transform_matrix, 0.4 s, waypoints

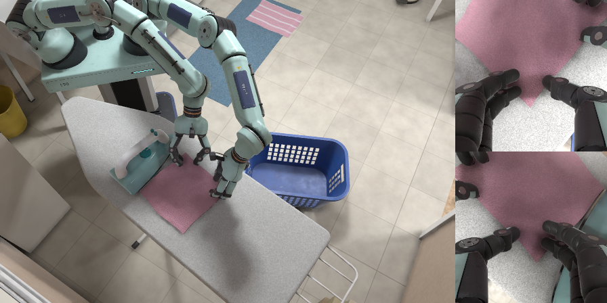R 632 238 906, 44 -23 -87, -25 -96 13, 33, tips 0 -29 176, 15 27 178, -15 27 178. L 751 316 906, 0 -41 -91, -97 22 -10, 34, tips 0 29 177, 15 -27 178, -15 -27 178. Camera 1287 215 2030, -50 13 -86, 24 97 1
right matrix: 0.862 -0.245 0.443 0.632 -0.156 -0.961 -0.228 0.238 0.482 0.128 -0.867 0.906; gripper: 0.033; thumb: 0.000 -0.029 0.176; index: 0.015 0.027 0.178; middle: -0.015 0.027 0.178
left matrix: -0.239 -0.971 0.003 0.751 -0.888 0.217 -0.406 0.316 0.394 -0.099 -0.914 0.906; gripper: 0.034; thumb: 0.000 0.029 0.177; index: 0.015 -0.027 0.178; middle: -0.015 -0.027 0.178

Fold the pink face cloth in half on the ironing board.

right matrix: 0.863 -0.245 0.442 0.633 -0.156 -0.961 -0.229 0.237 0.481 0.128 -0.867 0.903; gripper: 0.034; middle: -0.015 0.027 0.179
left matrix: -0.238 -0.971 0.001 0.750 -0.887 0.217 -0.407 0.315 0.395 -0.098 -0.914 0.904; index: 0.015 -0.028 0.178; middle: -0.015 -0.028 0.178
